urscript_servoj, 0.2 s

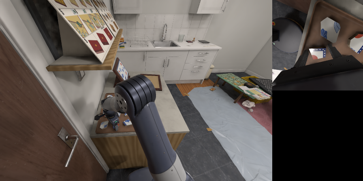R joints -35 42 87 0 51 -91, 439 270 842, 0 0 -100, 81 59 0, 70. Torso joints 455. Base. Camera 26 146 1492, 77 -7 -63, -10 -100 0
servoj([-0.6149, 0.7331, 1.5177, 0.0054, 0.8872, -1.5867])
rq_move(93)
set_torso([0.455])
set_base([0.000, 0.000, 0.0000])

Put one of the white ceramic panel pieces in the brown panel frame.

servoj([-0.6132, 0.7327, 1.5176, 0.0080, 0.8860, -1.5901])
rq_move(158)
set_base([0.000, 0.000, 0.0004])
